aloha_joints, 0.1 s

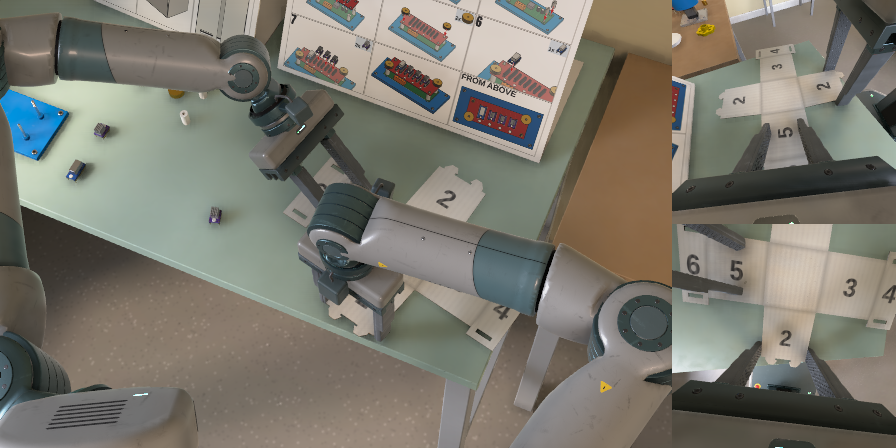R joints 94 6 -94 112 -88 85 -74, 442 78 12, 0 0 -100, 0 -100 0, 80. L joints 97 57 -108 109 124 -46 125, 562 170 19, 0 -67 -74, -100 0 0, 50. Torso joints 556. Base. Camera 53 -283 1284, 33 32 -89, 62 -79 -5
[1.686, 0.989, -1.892, 1.907, 2.156, -0.808, 2.180, 0.39, 1.639, 0.111, -1.637, 1.963, -1.534, 1.491, -1.296, 0.63, 0.556, 0.000, 0.000, 0.000]

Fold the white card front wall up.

[1.685, 0.987, -1.895, 1.906, 2.152, -0.811, 2.180, 0.39, 1.644, 0.110, -1.632, 1.958, -1.527, 1.493, -1.300, 0.60, 0.555, 0.000, 0.000, 0.000]
